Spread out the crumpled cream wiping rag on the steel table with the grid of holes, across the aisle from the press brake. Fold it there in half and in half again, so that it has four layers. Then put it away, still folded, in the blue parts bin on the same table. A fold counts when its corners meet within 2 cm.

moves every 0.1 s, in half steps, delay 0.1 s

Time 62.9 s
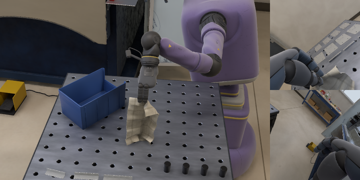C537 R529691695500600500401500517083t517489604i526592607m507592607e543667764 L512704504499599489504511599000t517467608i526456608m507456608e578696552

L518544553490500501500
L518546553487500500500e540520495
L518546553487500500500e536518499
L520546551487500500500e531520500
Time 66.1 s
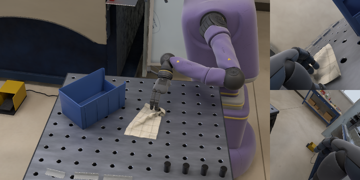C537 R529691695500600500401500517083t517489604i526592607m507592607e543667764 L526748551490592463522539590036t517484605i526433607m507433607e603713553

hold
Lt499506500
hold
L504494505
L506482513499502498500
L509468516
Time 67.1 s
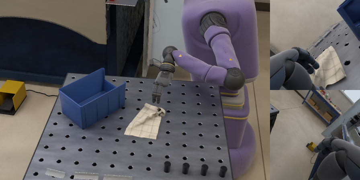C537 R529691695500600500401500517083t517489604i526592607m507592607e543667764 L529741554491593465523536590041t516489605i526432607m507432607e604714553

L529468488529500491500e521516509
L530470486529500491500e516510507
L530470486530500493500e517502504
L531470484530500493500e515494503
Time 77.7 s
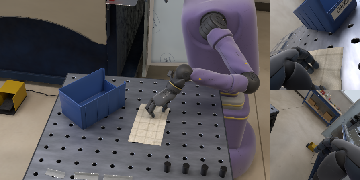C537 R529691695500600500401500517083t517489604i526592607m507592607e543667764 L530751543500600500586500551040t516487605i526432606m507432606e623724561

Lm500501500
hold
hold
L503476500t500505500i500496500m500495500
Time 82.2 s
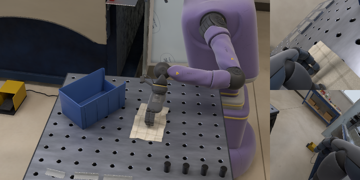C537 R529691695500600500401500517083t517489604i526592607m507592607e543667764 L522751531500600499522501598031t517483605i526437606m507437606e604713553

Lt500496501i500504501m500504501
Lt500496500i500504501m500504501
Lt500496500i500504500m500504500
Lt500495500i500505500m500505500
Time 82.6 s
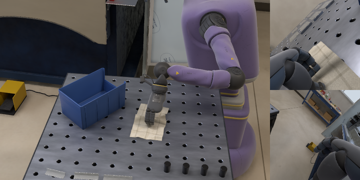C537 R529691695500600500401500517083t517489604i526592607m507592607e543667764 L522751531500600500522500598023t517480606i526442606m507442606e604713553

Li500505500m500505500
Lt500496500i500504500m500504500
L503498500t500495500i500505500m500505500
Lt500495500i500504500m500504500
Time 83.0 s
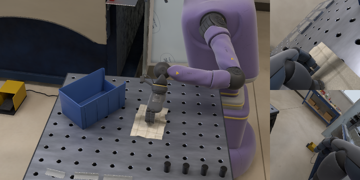C537 R529691695500600500401500517083t517489604i526592607m507592607e543667764 L522751531500600500522500598013t517475606i526447606m507447606e604713553

Lt500495499i500504500m500504500
Lt500494499i500504500m500504500
Lt500495500i500504500m500504500
Li500504500m500504500
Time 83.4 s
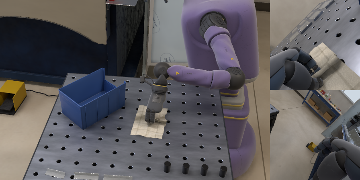C537 R529691695500600500401500517083t517489604i526592607m507592607e543667764 L522751530500600500522500598002t517470605i526453606m507453606e604713553

Lt500496500i500504500m500504500
Lt500494500i500505500m500505500
Li500505500m500505500
Lt500493498i500503498m500502499
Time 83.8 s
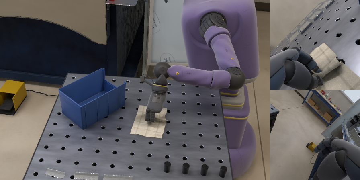C537 R530691695500600500401500517083t517489604i526592607m507592607e543667764 L522751530500600500522500598000t517468607i526455607m507456607e604713553

Lt501488496i500507497m500505498
hold
hold
L503480503
L503462503
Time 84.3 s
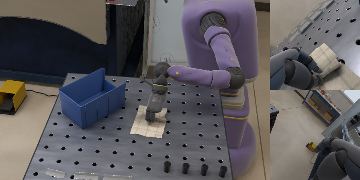C537 R529691695500600500401500517083t517489604i526592607m507592607e543667764 L522750530500600500522500598000t517468607i526456608m507456608e604713553

L501450502t500489497i500506497
L501446502
L501444502507500499500
L503440500515500496500m500504498e479480494
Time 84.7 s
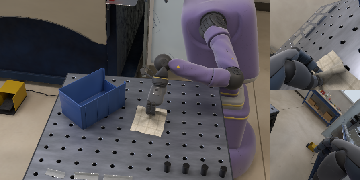C537 R529691695500600500401500517083t517489604i526592607m507592607e543667764 L522740531500600501522499598000t517468607i526456608m507456608e602712552

L502434499519500495500
L502436499517502496500
L503458500512502498500
L504484502504500499500
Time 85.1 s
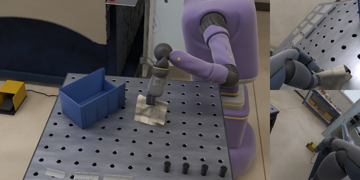C537 R529691695500600500401500517083t517489604i526592607m507592607e543667764 L522728530503599514522486597000t517468607i526456608m507456608e597709551

hold
L501498502
hold
hold
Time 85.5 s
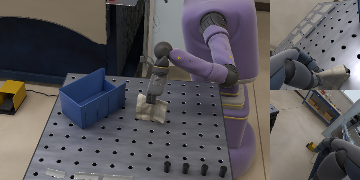C537 R529691695500600500401500517083t517489604i526592607m507592607e543667764 L522727531503599515522485596000t517468607i526456608m507456608e596709551

hold
hold
hold
L497506474504498499500
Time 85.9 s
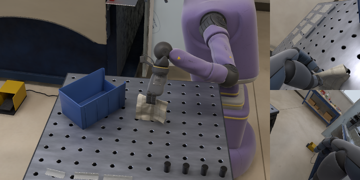C537 R529691695500600500401500517083t517489604i526592607m507592607e543667764 L522727531503599514522485596000t517468607i526456608m507456608e596709551

L489518449510498499500
L487530441510500499500
L488538445507500499500
L489542447506500498500
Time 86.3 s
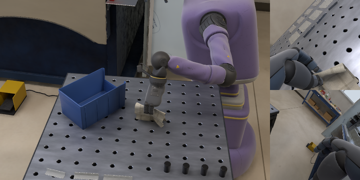C537 R529691695500600500401500517083t517489604i526592607m507592607e543667764 L520733520505598521521479595000t517468607i526456608m507456608e594708551

L490544448504500499500
L490540451
L491536452
L490534454
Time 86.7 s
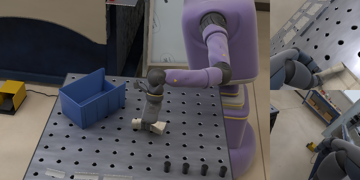C537 R529691695500600500401500517083t517489604i526592607m507592607e543667764 L517743509506597524521475595000t517468607i526456608m507456608e589706551

L491532455
L495516473
hold
L503496503
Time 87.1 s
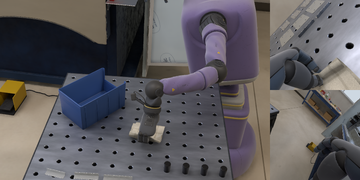C537 R529691695500600500401500517083t517489604i526592607m507592607e543667764 L515749501506597524521475595000t517468607i526456608m507456608e584704551

hold
hold
hold
L504496502501500502500t500493498i500503498m500502499
Lt500504500i500491500m500490500
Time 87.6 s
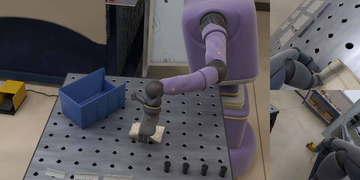C537 R529691695500600500401500517083t517489604i526592607m507592607e543667764 L515749501506597524521476595000t517468607i526456608m507456608e584704551

Lt500517499i500481499m500478500
L501496502t500523499i500478499m500476499
Lt500518499i500483499m500484499
Lm500492499
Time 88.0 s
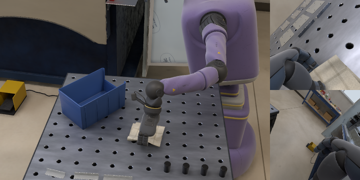C537 R529691695500600500401500517083t517489604i526592607m507592607e543667764 L515749501505597524521475595033t517484606i526435607m507435607e584704551

hold
hold
Lm500499500
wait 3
L504482502
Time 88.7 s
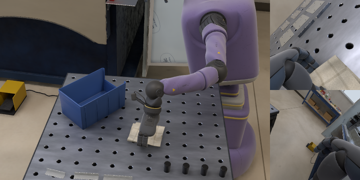C537 R529691695500600500401500517083t517489604i526592607m507592607e543667764 L515749501505597524521475595044t517490606i526430607m507430607e584704551

L504458502
L508448501500504500500
L520454499498514501500
L530464496498522501500e522504498
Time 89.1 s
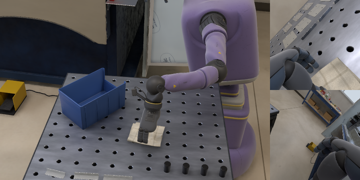C537 R529691695500600500401500517083t517489604i526592607m507592607e543667764 L516742501505597524522475594044t517490606i526430607m507430607e584703551

L539474493498528501500
L542478494497532500500
L543478492497534503500
L543478492497534503500
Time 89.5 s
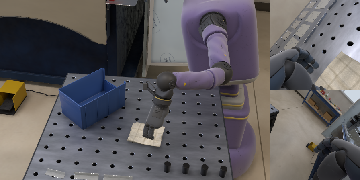C537 R529691695500600500401500517083t517489604i526592607m507592607e543667764 L524737499510597521541477588044t517490606i526430607m507430607e590706551

L543478492498532501500
L542478494498532501500
L542478494498532501500
L545480494498532501500
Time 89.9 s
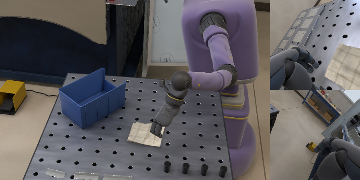C537 R529691695500600500401500517083t517489604i526592607m507592607e543667764 L533733497513598517562478576044t517490606i526430607m507430607e596709551

L543478492497532503500
L543478492497532503500e513496500
L542478494498532501500e511492501
L533484496497526500500
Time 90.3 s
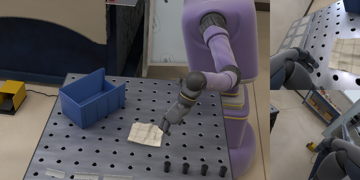C537 R529691695500600500401500517083t517489604i526592607m507592607e543667764 L542729495516598512578480559044t517490606i526430607m507430607e599710552

L517492499
L506494500500502500500
hold
hold
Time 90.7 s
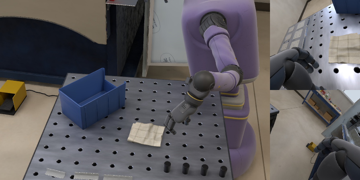C537 R529691695500600500401500517083t517489604i526592607m507592607e543667764 L546727494517598510585480549044t517490606i526430607m507430607e600709552

L483506514498514504500
L465516524499528508500
L459520526498534510500
L458518525498534510500
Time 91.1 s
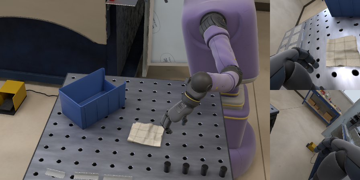C537 R529691695500600500401500517083t517489604i526592607m507592607e543667764 L542729497515599508590483540045t517490606i526430607m507430607e600710552

L459518526498534510500
L458518528499534511500
L458518528499534511500
L459518526498534510500
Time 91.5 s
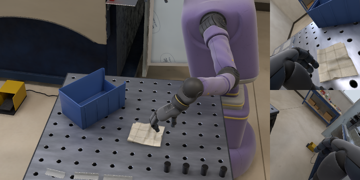C537 R529691695500600500401500517083t517489604i526592607m507592607e543667764 L532734502510599503598490515045t517490606i526430607m507430607e597712552

L461518525498534510500
L461520525499534508500
L464522522499530508500
L471528519499526508500
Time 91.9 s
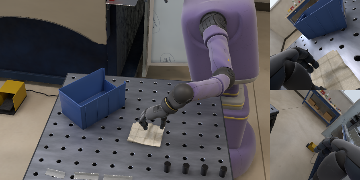C537 R529691695500600500401500517083t517489604i526592607m507592607e543667764 L522739507504600501599496489045t517490606i526430607m507430607e592712552

L483538511500514506500
L495544507
L501540504e502504499
L501528502
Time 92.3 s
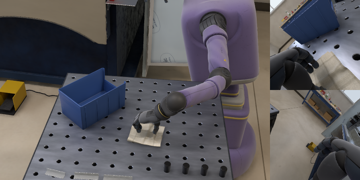C537 R529691695500600500401500517083t517489604i526592607m507592607e543667764 L518748510500600500597500477045t517490606i526430607m507430607e590713552

L503514500
L504504502
Lt500499500
hold
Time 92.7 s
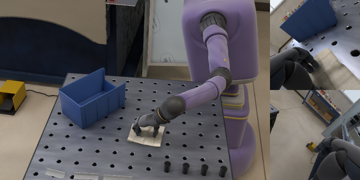C537 R530691695500600500401500517083t517489604i526592607m507592607e543667764 L517752510500600500597500477045t516491606i526430607m507430607e590713552

Lt500494500i500505500m500505500
Lt500495500
L504502502i500505500m500505500
Lt501495500i500505500m500505500
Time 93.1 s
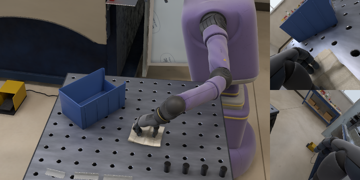C537 R530691695500600500401500517083t517489604i526592607m507592607e543667764 L517752510500600500597500477040t516489606i526434607m507434607e590713552

Li500505500m500505500
L506500500t501495500i500505500m500505500
Lt501495500i500505500m500505500
Lt500495500i500505500m500505500
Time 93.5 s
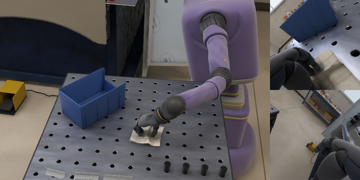C537 R529691695500600500401500517083t517489604i526592607m507592607e543667764 L517752510500600500597500477030t516485606i526440607m507440607e591713552

Lt500495500i500505500m500505500
Lt500495500i500505500m500505500
L504498502t500495500i500505500m500505500
Lt500494500i500505500m500505500
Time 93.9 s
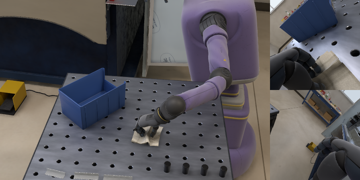C537 R529691695500600500401500517083t517489604i526592607m507592607e543667764 L517752510500600500597500477020t516481606i526446607m507446607e591713552

Lt500494500i500505500m500505500
Lt500494500i500505500m500505500
Lt500494500i500505500m500505500
Lt500494500i500505500m500505500
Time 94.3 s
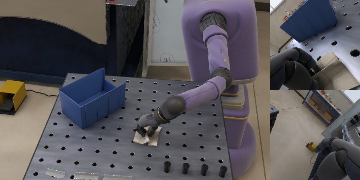C537 R529691695500600500401500517083t517489604i526592607m507592607e543667764 L517752510500600500597500477007t516475606i526452607m507452607e591714552

Lt500494500i500505500m500505500
Lt501494500i500505500m500505500
L503498500t501493500i500505500m500505500
Lt501494499i500503499m500502499
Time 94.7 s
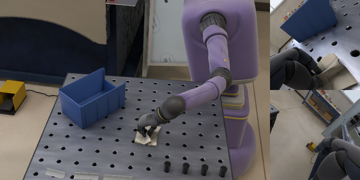C537 R529691695500600500401500517083t517489604i526592607m507592607e543667764 L517751510500600500597500477000t516471607i526456608m507456608e591714552

Lt501489497i500507497m500505498
L504500502t501487496i500508496m500506497
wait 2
L503478503
L498456504t501488497
